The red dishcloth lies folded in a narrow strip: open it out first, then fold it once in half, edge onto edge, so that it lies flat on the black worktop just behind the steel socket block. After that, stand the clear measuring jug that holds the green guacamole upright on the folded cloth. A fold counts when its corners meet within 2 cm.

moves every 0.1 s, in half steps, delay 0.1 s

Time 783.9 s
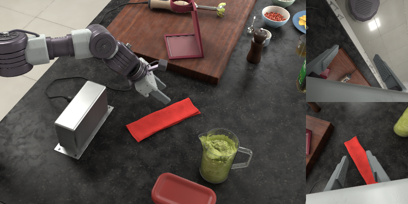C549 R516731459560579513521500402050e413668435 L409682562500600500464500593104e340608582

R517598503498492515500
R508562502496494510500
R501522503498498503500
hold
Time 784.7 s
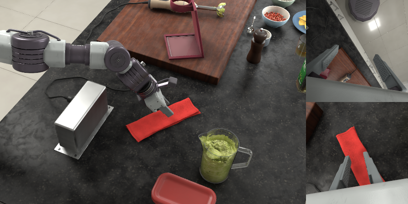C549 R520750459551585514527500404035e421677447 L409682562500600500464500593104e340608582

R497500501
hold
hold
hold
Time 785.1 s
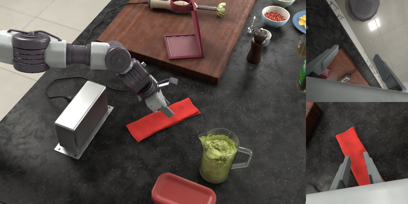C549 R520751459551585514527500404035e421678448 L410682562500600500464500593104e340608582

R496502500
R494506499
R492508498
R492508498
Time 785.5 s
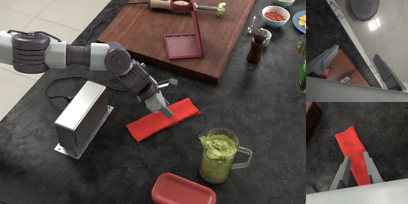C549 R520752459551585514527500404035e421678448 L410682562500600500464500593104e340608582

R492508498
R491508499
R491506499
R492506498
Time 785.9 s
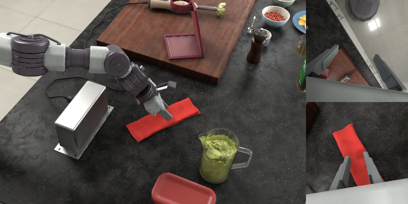C549 R519754458551585514527500404035e421679446 L410682562500600500464500593104e340608582

R492508498
R492508498
R494506499
R496504500
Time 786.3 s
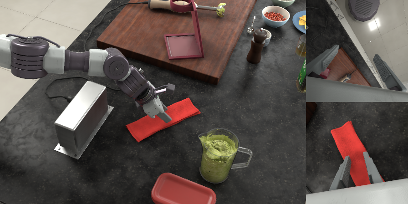C549 R519756458551585514527500404035e420680445 L410682562500600500464500593104e340608582

R496504502
R496504502
R496504502
R496504500
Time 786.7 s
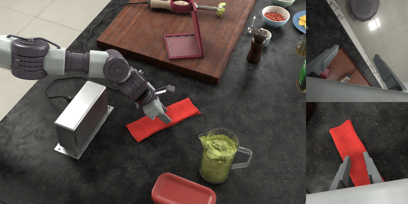C549 R519757457551585514527500404035e420681445 L410682562500600500464500593104e340608582

R494504501
R494504501
R496504502
R497504501
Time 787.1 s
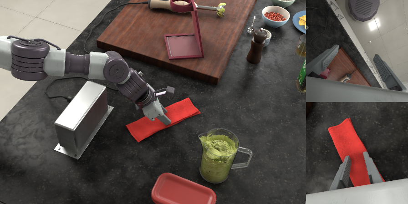C549 R518759457551585514527500404035e420682445 L410682562500600500464500593104e340608582

R496496502
hold
hold
hold
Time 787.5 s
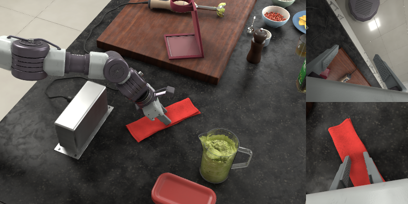C549 R519759457551585514527500404035e420682445 L410682562500600500464500593104e341608582

hold
hold
R497500501
R496500500
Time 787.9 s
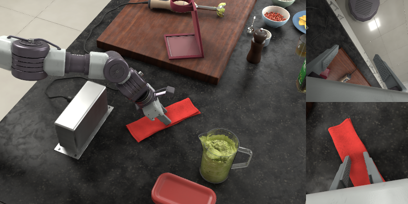C549 R519759457551585514527500404035e420682445 L409682562500600500464500593104e340608582

R491500495500506500500
R488500485499514502500
R484500481499522502500
R481500477499524502500
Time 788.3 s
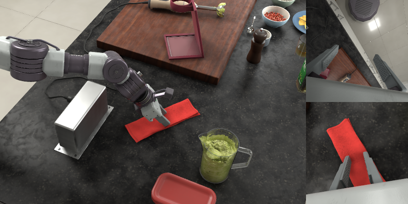C549 R518759456551585511521500402035e420682444 L409682562500600500464500593104e340608582

R479500473498526503500
R478500470500528504500
R477500469500532504500
R474500465500534504500
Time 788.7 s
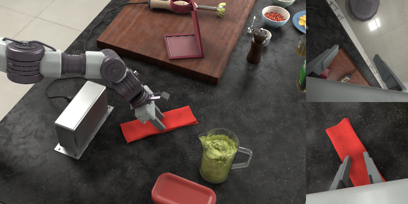C549 R514759450551586502502500400035e418681441 L409682562500600500464500593104e341608582

R474500465500534504500
R473500464500534504500
R472500466501534503500
R472500466501536503500
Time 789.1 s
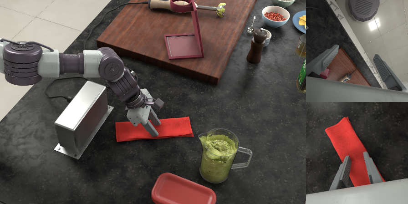C549 R510759443547587490479500402035e417680439 L409682562500600500464500593104e341608582

R473500464500536504500
R473500467500534504500
R475500468501532503500
R476500471501530503500
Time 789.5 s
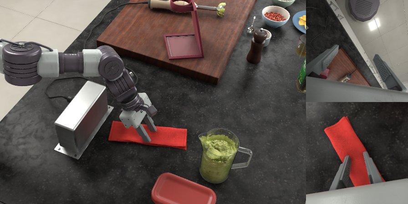C549 R505759437542588480456500410035e417680439 L410682562500600500464500593104e341608582

R477500472501528503500
R478500475501526503500
R479500477501524503500
R483498482501518503500
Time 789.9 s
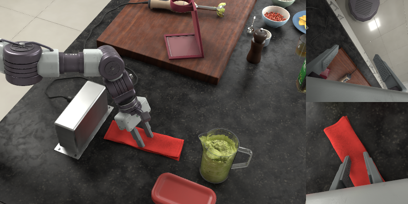C549 R501759432537589474442500419035e417680439 L409682562500600500464500593104e341608582

R487488490501510503500
R490474496501502503497
R477454502502492504500
R457444504506482509500
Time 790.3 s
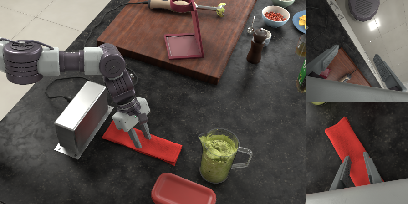C549 R499756429533590472436500423033e417679440 L410682562500600500464500593104e341608582

R437458503509474515500
R430482504513472520500
R429504508516476527500e490488486
R435516514516482531500e505488510
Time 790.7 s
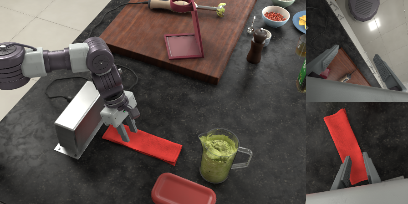C549 R487750430527595484450500413032e411675431 L409682562500600500464500593104e340608582

R438518520517484534500e516490527
R441516520516488531500
R459508513511492521500
R479502504
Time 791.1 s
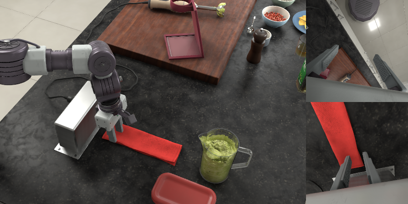C549 R476754433507600497459500409032e412672432 L410682562500600500464500593104e341608582

hold
hold
hold
R493518507
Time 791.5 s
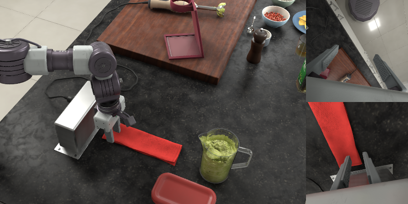C549 R475754433505600498460500409032e412673433 L409682562500600500464500593104e340608582

R491536511
R490536508
R495520504500500500491
R499508506
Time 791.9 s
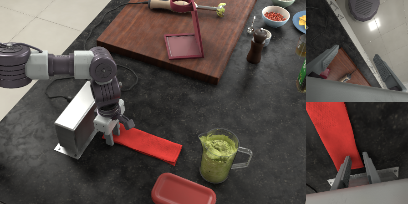C549 R474760434505600498459500409032e412675432 L410682562500600500464500593104e341608582

R501500510500500500482
R500498512
R500498512500500500491
R500498512500500500493
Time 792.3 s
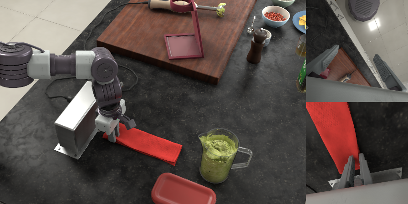C549 R475761436505600498459500409013e413676433 L410682562500600500464500593104e341608582

R501498510501500498495
R501498510
R500498507
R499496506
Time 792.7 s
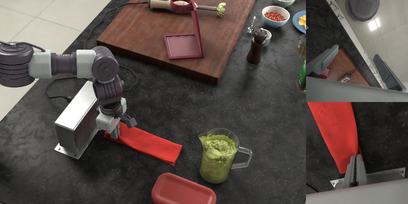C549 R476761438505600498460500409003e414676434 L410682562500600500464500593104e341608582

R496494502
R496486502
R496478502
R496480502
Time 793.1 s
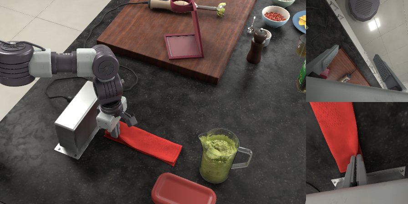C549 R476760438505600498460500409003e414676434 L410682562500600500464500593104e341608582

hold
hold
hold
R503482518495500504500
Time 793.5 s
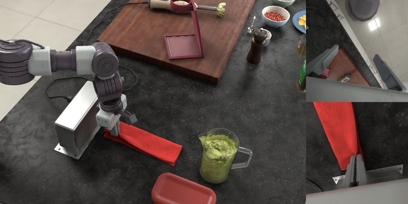C549 R476758438505600498460500409003e414675435 L409682562500600500464500593104e341608582

R510468534490500508500e535474573
R517462553488500509500
R519472554486500508500
R519486556486500508500
